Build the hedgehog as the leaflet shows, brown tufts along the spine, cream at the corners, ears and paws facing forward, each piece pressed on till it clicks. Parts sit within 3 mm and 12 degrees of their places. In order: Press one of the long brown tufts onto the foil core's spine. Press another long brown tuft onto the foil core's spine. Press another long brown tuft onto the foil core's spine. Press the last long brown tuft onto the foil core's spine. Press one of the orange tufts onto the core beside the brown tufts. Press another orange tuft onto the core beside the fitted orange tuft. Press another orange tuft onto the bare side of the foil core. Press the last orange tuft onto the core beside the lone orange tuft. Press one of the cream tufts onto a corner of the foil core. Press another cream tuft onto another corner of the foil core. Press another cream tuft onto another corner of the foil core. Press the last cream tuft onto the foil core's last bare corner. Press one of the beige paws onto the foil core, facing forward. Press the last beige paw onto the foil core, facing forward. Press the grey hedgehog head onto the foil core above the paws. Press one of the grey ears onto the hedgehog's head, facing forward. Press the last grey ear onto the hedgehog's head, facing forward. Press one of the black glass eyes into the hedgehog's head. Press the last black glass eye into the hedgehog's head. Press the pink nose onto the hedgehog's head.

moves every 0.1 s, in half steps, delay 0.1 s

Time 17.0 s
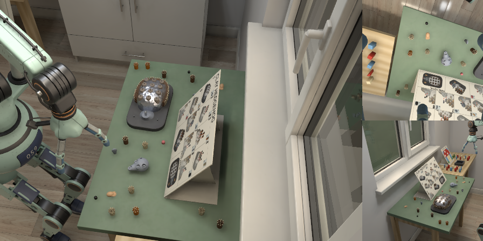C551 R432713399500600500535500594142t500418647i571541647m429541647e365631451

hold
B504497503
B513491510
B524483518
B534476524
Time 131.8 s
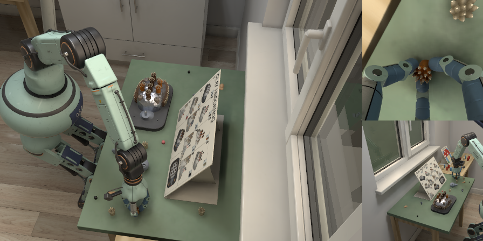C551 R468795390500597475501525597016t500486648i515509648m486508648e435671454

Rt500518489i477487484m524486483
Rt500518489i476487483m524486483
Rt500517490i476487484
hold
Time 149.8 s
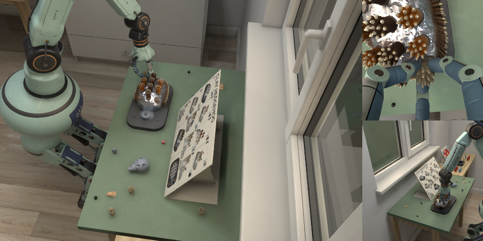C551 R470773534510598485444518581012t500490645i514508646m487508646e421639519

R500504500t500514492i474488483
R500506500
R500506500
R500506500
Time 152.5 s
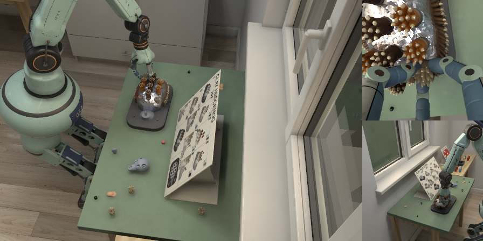C551 R470776534510598485444518581012t500489646i514508646m487508646e423641520

hold
R502500502t501511494i479491488m519492489
Rt500504498i492497497m507497497
R502500502502500500500t500499500i501501500m499500500
Rt500497500i502502500m497502500
Rt500495500i503503500m496503500
Rt500489500i505504500m494504500
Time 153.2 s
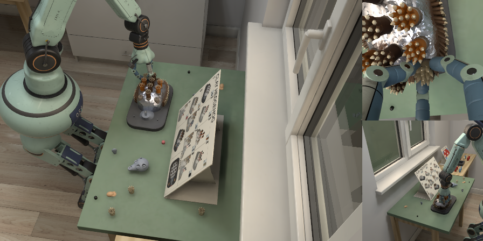C551 R470776534510598485444518581018t500487646i517510646m484510646e423641520

Rt500488500i505503500m497502500
Rt500487501i501500500
R504500496t500487502m500499501
R504492496t500487503
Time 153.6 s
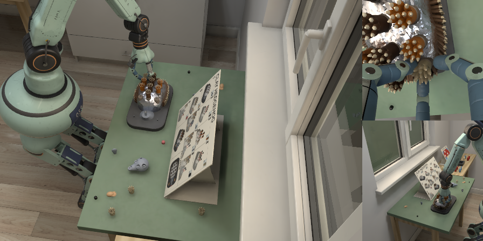C551 R469776535511598485444519581026t500483644i520512646m481511646e423641520

R504482496t500486503i499499500
R503464494t500488503
R501448488t500490503
R499438468
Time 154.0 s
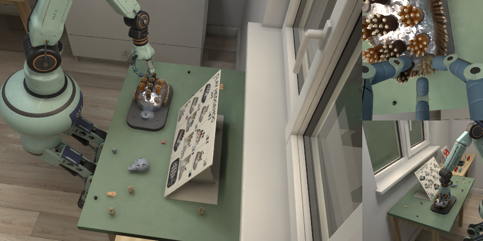C551 R470768533511598485444518581031t500473646i519511646m481511647e417637517

R498438442t500496502
R500458418500504502500t500505500
R500484403498508502500t500508499
R502498401498514500500t500508499
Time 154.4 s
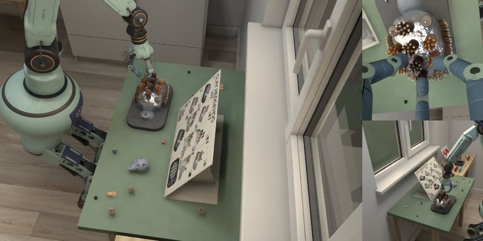C551 R469759517509599486446517583031t500474648i519511646m481511647e407633510

R502502399498520500500t500504499m499501500
R502502399496524500500
R500500400496526500500i501501500
R500500400496528498500t500499500
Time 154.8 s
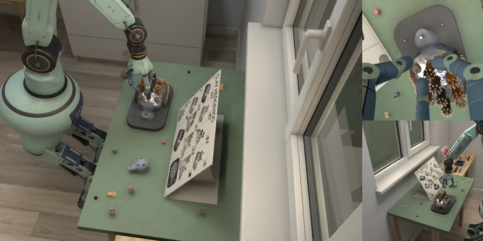C551 R470759495506598484461518590029t500478647i519511646m480511647e407633507

R500500398496528498500
R498502396496528500500
R496504396496530500500t500499500i501500500m499501500
R494504398496532500500
